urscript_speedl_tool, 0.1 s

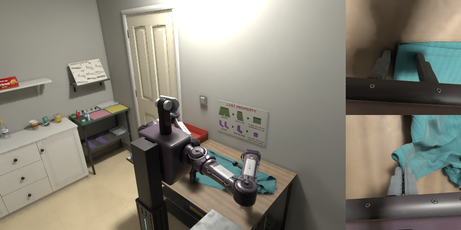R 358 968 1103, -8 96 28, 71 -15 69, 3. L 76 1081 1351, 0 100 0, 47 0 88, 44. Base. Camera 1100, -3 39 92, 100 7 0

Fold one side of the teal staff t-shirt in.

speedl(in_tool([0.000, 0.000, 0.000, 0.00, 0.00, 0.00]), a=5) # right
rq_move(253) # right
speedl(in_tool([-0.004, -0.005, -0.004, 0.00, 0.00, 0.00]), a=5) # left
rq_move(178) # left
set_base([0.000, 0.000, 0.00])
